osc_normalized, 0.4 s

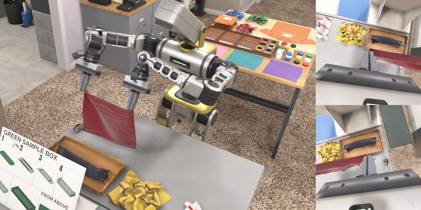R 520 -244 1145, 49 4 -87, 8 -100 0, 2. L 496 8 1146, 50 4 -87, 7 -100 -1, 3. Base. Camera 1328 688 1952, -67 -44 -59, -58 81 5

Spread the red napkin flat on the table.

[-0.002, -0.012, -0.069, 0.000, 0.000, 0.000, 1.00, -0.004, 0.013, -0.069, 0.000, 0.000, 0.000, 0.90, 0.000, 0.000, 0.000]
